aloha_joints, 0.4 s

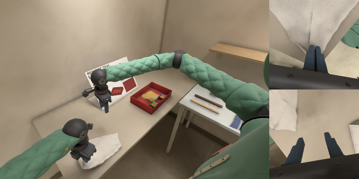R joints 92 18 -92 102 91 -88 -8, 697 117 161, 0 -1 -100, 100 4 0, 47. L joints 85 71 -96 137 -99 84 5, 519 306 81, 0 0 -100, -88 -47 0, 2. Torso joints 624. Base. Camera 150 326 701, 64 -50 -58, -60 -80 3
[1.484, 1.242, -1.672, 2.393, -1.733, 1.471, 0.084, 0.02, 1.607, 0.318, -1.609, 1.781, 1.588, -1.541, -0.146, 0.43, 0.624, 0.000, 0.000, 0.000]

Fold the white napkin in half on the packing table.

[1.440, 1.270, -1.714, 2.418, -1.805, 1.428, -0.135, 0.03, 1.587, 0.174, -1.619, 1.684, 1.569, -1.521, -0.105, 0.46, 0.626, 0.000, 0.000, 0.000]
